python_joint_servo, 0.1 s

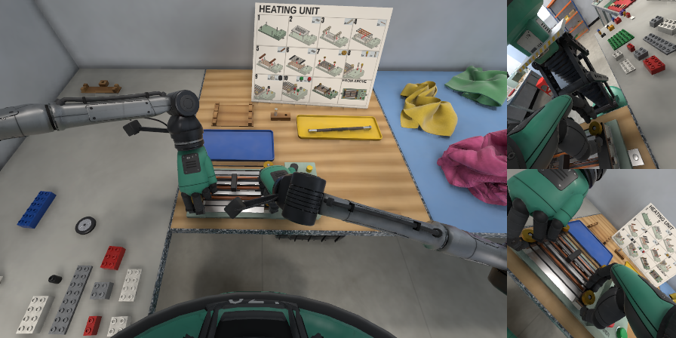R joints 34 40 -70 128 9 -82 64, 355 -39 867, 0 -1 -100, 98 21 0, 36, tips 15 21 124, 24 72 125, 6 72 125, -10 42 58, -22 41 53. L joints 79 39 -100 91 112 -88 -119, 357 135 868, 0 0 -100, 98 21 0, 35, tips 15 -21 124, 24 -71 125, 6 -71 125, -10 -42 58, -21 -40 54. Torso joints 318. Base. Head 0 52. Camera 99 -1 1363, 57 0 -82, 0 -100 0
right.servo_j([0.588, 0.696, -1.213, 2.238, 0.160, -1.433, 1.119])
right.gripper.move(0.036)
right.move_thumb(0.015, 0.021, 0.124)
right.move_index(0.024, 0.072, 0.125)
right.move_middle(0.006, 0.072, 0.125)
right.move_ring(-0.010, 0.042, 0.058)
right.move_little(-0.022, 0.041, 0.053)
left.servo_j([1.376, 0.674, -1.748, 1.593, 1.946, -1.534, -2.072])
left.gripper.move(0.035)
left.move_thumb(0.015, -0.021, 0.124)
left.move_index(0.024, -0.071, 0.125)
left.move_middle(0.006, -0.071, 0.125)
left.move_ring(-0.010, -0.042, 0.058)
left.move_little(-0.021, -0.040, 0.054)
torso.move(0.318)
base.move(0.000, 0.000, 0.000)
head.move(-0.001, 0.909)

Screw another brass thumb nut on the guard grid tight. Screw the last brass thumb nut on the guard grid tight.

right.servo_j([0.698, 0.856, -1.238, 2.222, 0.499, -1.056, 0.655])
right.gripper.move(0.038)
right.move_thumb(0.015, 0.020, 0.125)
right.move_index(0.024, 0.073, 0.125)
right.move_ring(-0.010, 0.040, 0.064)
right.move_little(-0.021, 0.040, 0.059)
left.servo_j([1.344, 0.835, -1.716, 1.689, 2.004, -1.294, -1.744])
left.gripper.move(0.038)
left.move_thumb(0.015, -0.020, 0.123)
left.move_index(0.024, -0.072, 0.125)
left.move_middle(0.006, -0.072, 0.125)
left.move_ring(-0.010, -0.040, 0.064)
left.move_little(-0.022, -0.040, 0.056)
